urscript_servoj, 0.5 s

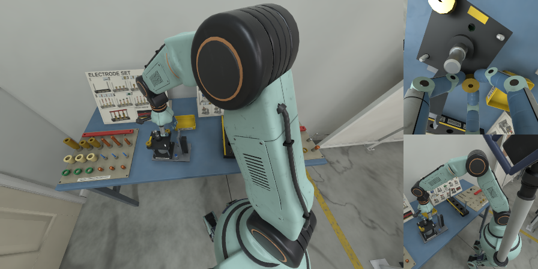R joints -20 22 98 -3 54 48, 460 172 1008, 0 1 -100, 89 -45 -1, 18, tips 0 -17 146, 16 5 146, -13 12 145. Torso joints 280. Base. Head -24 54. Camera 39 180 1520, 53 -24 -81, -41 -91 0
servoj([-0.3522, 0.3806, 1.7048, -0.0491, 0.9341, 0.8433])
rq_move(222)
set_thumb([0.000, -0.017, 0.146])
set_index([0.016, 0.005, 0.146])
set_middle([-0.013, 0.012, 0.145])
set_torso([0.280])
set_base([0.000, 0.000, 0.0000])
set_head([-0.4195, 0.9485])

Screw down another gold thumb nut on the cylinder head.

servoj([-0.3542, 0.3759, 1.7089, -0.0485, 0.9316, 1.2118])
rq_move(250)
set_thumb([0.000, -0.002, 0.139])
set_index([-0.007, 0.005, 0.135])
set_middle([-0.001, -0.009, 0.134])
